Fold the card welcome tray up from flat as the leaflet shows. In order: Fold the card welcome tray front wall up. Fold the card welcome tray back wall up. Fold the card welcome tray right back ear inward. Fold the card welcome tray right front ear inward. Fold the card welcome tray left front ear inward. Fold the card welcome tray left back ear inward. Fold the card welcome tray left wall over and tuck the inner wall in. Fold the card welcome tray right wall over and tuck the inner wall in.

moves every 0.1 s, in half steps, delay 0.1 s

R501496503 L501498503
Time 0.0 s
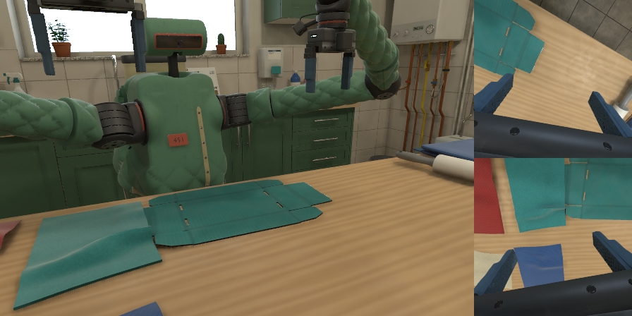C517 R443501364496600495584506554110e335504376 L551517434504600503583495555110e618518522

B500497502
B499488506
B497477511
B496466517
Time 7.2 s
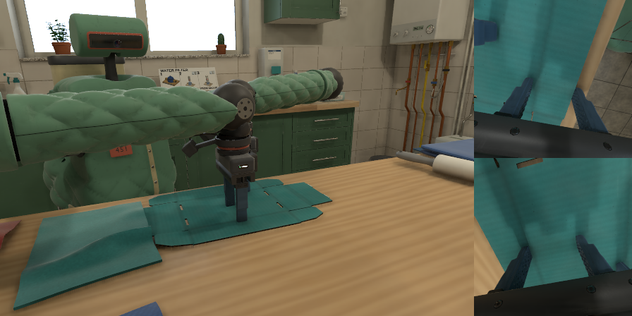C517 R492573390505600495469506595065e387520328 L497574430500600498468502595058e573519530

L502468489479500492500
L502464485479500492500
L504460479476500492500
L505460473475500491500e499490513
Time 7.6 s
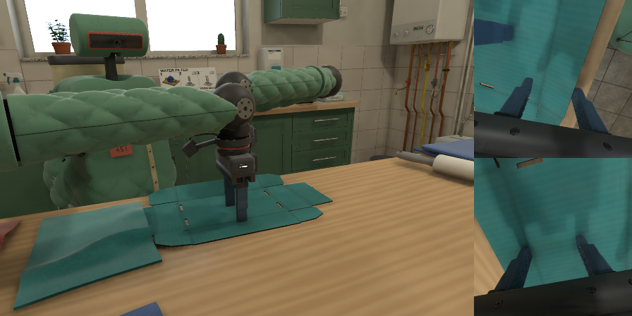C517 R492573390505600495469506595065e387520327 L497568429505599486468515594058e573517534

L508468468473500490500
L510476466470500491490
L508484468469500490500
L508492472470500488476
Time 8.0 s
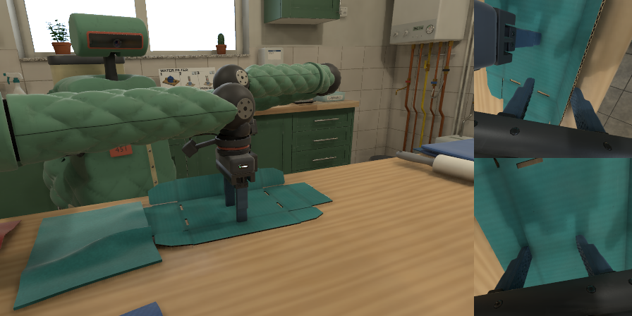C517 R492573390505600495469506595065e387520327 L499563424511594468470534589048e572515537

L508504472470500488500
L510512469471500489500
L511520467476500492500
L510522469481500493500e506528494
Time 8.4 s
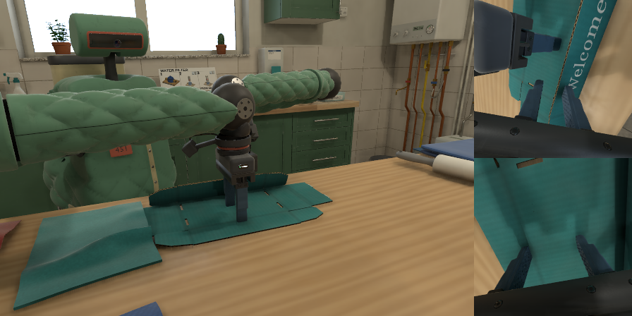C517 R492573390505600495469506595065e387520327 L501565417518585450473553580029e573519539

L506516480
L501506491494500499500
hold
hold
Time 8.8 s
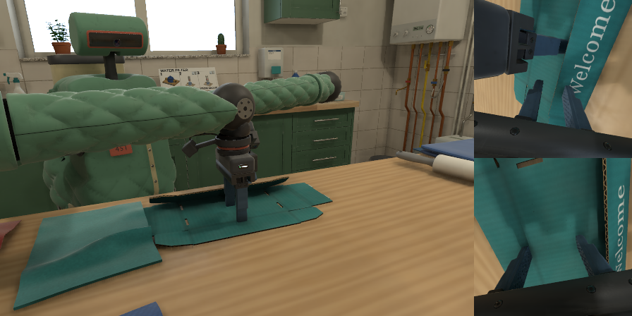C517 R492573390505600495469506595065e387520327 L502567415519581444474559576030e574522538

hold
hold
hold
hold
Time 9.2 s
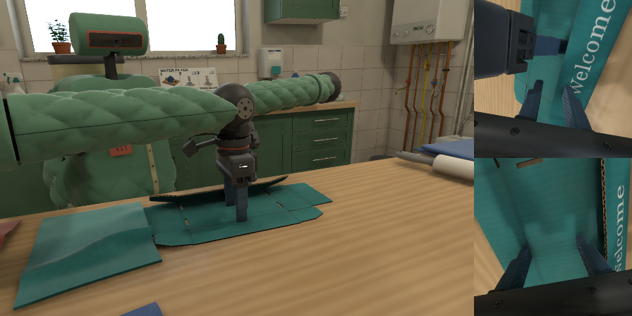C517 R492573390505600495469506595065e387520327 L502567415519581444474559577030e574522539

hold
hold
L500502496
L498496499503500499500
